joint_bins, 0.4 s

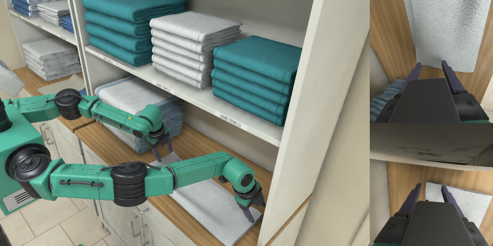R joints 102 60 -118 50 103 -55 78, 570 -576 52, 40 -13 -91, -92 -3 -40, 54. L joints 96 -22 -106 48 89 -77 -19, 544 -144 51, 28 4 -96, -96 1 -28, 54. Torso joints 679. Camera -37 -865 810, 58 60 -55, 72 -69 0

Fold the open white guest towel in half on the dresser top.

152 139 130 149 112 111 139 172 143 124 143 119 131 112 120 173 128
